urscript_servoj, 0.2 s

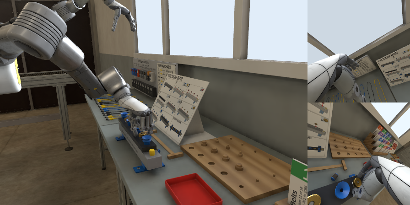R joints 36 93 -73 130 33 -77 127, 475 -525 94, -1 -1 -100, 48 -88 0, 21, tips 14 25 134, 16 77 136, 7 46 76, -11 44 67. L joints 111 37 -68 70 -102 89 -123, 674 -30 506, 0 0 -100, -100 0 0, 104, tips 9 10 133, 25 -112 135, 6 -113 135, -11 -113 131. Torso joints 762. Camera 85 -1242 415, 51 82 -24, 84 -54 -5
servoj([0.6289, 1.6287, -1.2677, 2.2613, 0.5843, -1.3516, 2.2226]) # right
rq_move(204) # right
set_thumb([0.014, 0.025, 0.134]) # right
set_index([0.016, 0.077, 0.136]) # right
set_middle([0.007, 0.046, 0.076]) # right
set_ring([-0.011, 0.044, 0.067]) # right
servoj([1.9352, 0.6399, -1.1785, 1.2200, -1.7774, 1.5587, -2.1517]) # left
rq_move(0) # left
set_thumb([0.009, 0.010, 0.133]) # left
set_index([0.025, -0.112, 0.135]) # left
set_middle([0.006, -0.113, 0.135]) # left
set_ring([-0.011, -0.113, 0.131]) # left
set_torso([0.762])

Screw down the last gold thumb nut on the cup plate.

servoj([0.6065, 1.6581, -1.2745, 2.2635, 0.5295, -1.2637, 2.1554]) # right
rq_move(203) # right
set_thumb([0.014, 0.024, 0.134]) # right
set_middle([0.007, 0.046, 0.078]) # right
set_ring([-0.011, 0.044, 0.071]) # right
servoj([1.9356, 0.6402, -1.1784, 1.2211, -1.7774, 1.5592, -2.1509]) # left
